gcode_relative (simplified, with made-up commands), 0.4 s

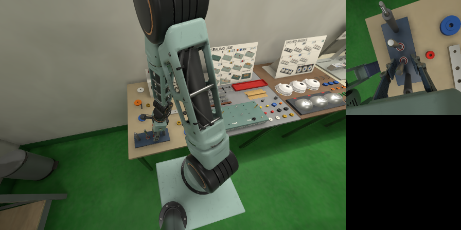R 304 158 41, -1 25 -97, 100 1 -1, 48. Base. Camera -11 119 704, 54 -13 -83, -23 -97 0

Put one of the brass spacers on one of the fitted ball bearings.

G91 G1 X0.0 Y0.1 Z11.8
